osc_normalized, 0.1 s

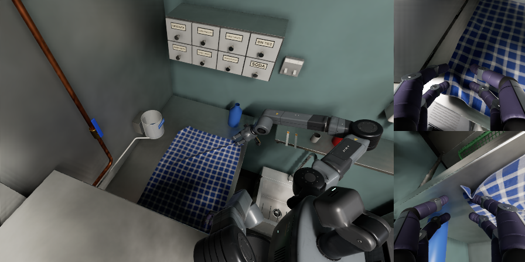R 380 -625 31, 41 -23 -88, 50 87 0, 45, tips 22 -32 176, 22 33 176, -22 31 176, -22 -31 176. L 387 -19 33, 56 25 -79, 38 -92 -2, 44, tips 22 32 176, 22 -31 176, -22 -32 176, -22 33 177. Camera 364 235 1078, 22 -60 -77, -93 -36 1

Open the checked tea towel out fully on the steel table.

[0.008, -0.005, 0.052, 0.000, 0.000, 0.000, 0.40, 0.000, 0.000, 0.000, 0.000, -0.007, 0.000, 0.000, 0.000, 0.000, 0.000, 0.000, 0.000, 0.009, 0.000, 0.050, 0.000, 0.000, 0.000, 0.42, 0.000, 0.000, 0.000, 0.000, 0.000, 0.000, 0.000, 0.000, 0.000, 0.000, 0.000, 0.000]
